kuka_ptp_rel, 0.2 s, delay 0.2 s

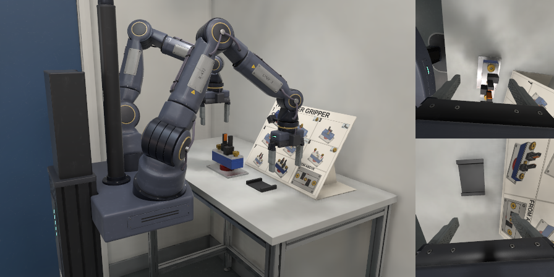R joints -38 43 -55 97 18 53 70, 481 -227 949, -1 0 -100, 100 5 -1, 110. L joints -4 21 21 102 -27 69 -52, 414 122 1048, 0 -1 -100, 100 1 0, 100. Torso joints 530. Base. Camera -314 -1079 1326, 49 84 -24, 87 -50 0

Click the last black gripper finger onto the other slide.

L: PTP_REL {A1 2.78, A2 -2.13, A3 -1.22, A4 0.63, A5 0.61, A6 -0.18, A7 -4.41}
L: GRIP(110.0)
